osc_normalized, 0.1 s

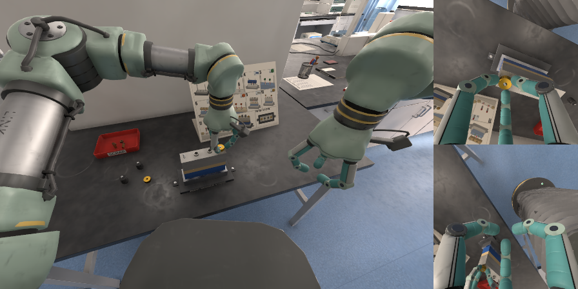R 329 -208 1031, 0 0 -100, -76 65 0, 24, tips 0 -20 132, 18 10 133, -17 10 132. L 463 12 971, 0 0 -100, -94 33 0, 25, tips 0 19 147, 19 -11 147, -18 -10 147. Base. Head 3 45. Camera 107 3 1334, 70 4 -71, 5 -100 0

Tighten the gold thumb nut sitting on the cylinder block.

[0.000, 0.000, 0.000, 0.000, 0.000, 0.000, 0.66, 0.000, 0.000, 0.000, 0.000, 0.000, 0.000, 0.000, 0.000, 0.000, -0.006, -0.003, 0.003, -0.001, 0.006, 0.344, 0.57, 0.000, 0.014, 0.000, 0.000, 0.000, 0.000, 0.000, 0.000, 0.000, 0.000, 0.000, 0.000, 0.000, 0.000]
